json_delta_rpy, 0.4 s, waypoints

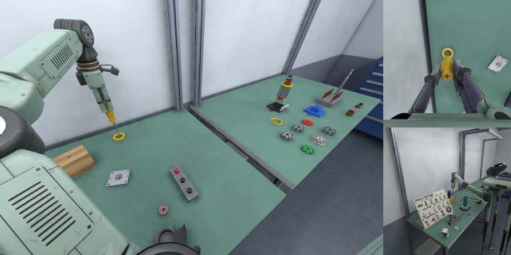R 836 95 191, 8 3 -100, -98 -17 -8, 26. Base. Head -23 39. Camera 235 -34 478, 72 -30 -63, -39 -92 0

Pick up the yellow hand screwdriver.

{"arm": {"position": {"x": -19.6, "y": 91.7, "z": 8.1}, "rotation": {"roll": 2.5, "pitch": 0.3, "yaw": 0.4}, "grip": 0.01}, "base": {"forward": 0.0, "left": -0.5, "turn_left": 0.0}}
